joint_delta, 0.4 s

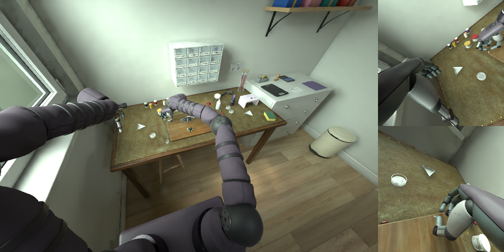R joints 18 72 55 58 -57 46 -25, 805 -84 36, 2 3 -100, 63 78 3, 2, tips 17 28 122, 17 56 123, 6 35 80, -9 33 70, -23 32 62. L joints -23 19 -12 107 -46 28 43, 653 179 233, 0 0 -100, -100 0 0, 114, tips 15 24 137, 21 -109 141, 4 -109 141, -13 -110 136, -28 -111 118. Torso joints 431. Camera 51 -25 728, 67 -22 -71, -31 -95 0

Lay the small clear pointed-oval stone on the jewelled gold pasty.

R496521497480496493487501t500500500i500500500m500500500r500500500l500500500 L500500500499500500500500
